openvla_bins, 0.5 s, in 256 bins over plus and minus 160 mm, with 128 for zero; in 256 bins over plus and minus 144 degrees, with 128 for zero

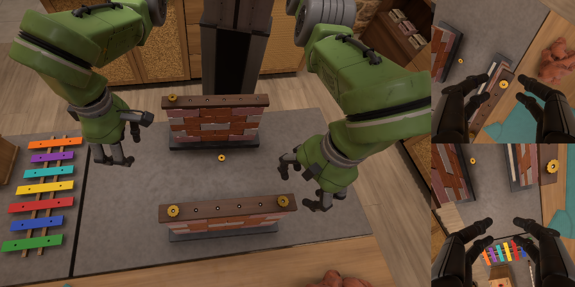R -199 8 499, -3 48 88, -9 87 -48, 34, tips 19 -25 147, 18 25 146, -18 26 147, -18 -26 147. L 179 83 470, -3 48 88, 54 74 -39, 49, tips 18 33 147, 18 -33 147, -18 -32 146, -18 32 146. Base. Camera 782, 2 -48 -88

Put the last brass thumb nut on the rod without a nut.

126 129 128 128 128 128 70 128 128 128 128 128 128 128 128 128 128 128 128 126 129 128 128 128 128 99 128 128 128 128 128 128 128 128 128 128 128 128 116 148 128
